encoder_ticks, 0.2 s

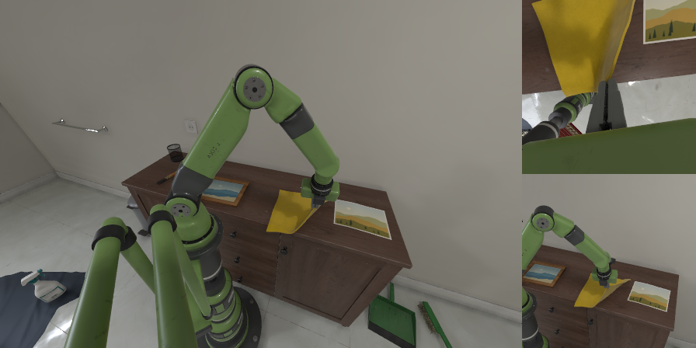R joints 18 31 110 17 41 -102, 414 -69 134, 20 21 -96, 78 -63 3, 2. Camera 38 -400 604, 35 74 -57, 90 -43 0
2253,2397,3297,2241,2512,887,2

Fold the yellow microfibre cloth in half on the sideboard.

2250,2371,3306,2218,2553,882,1
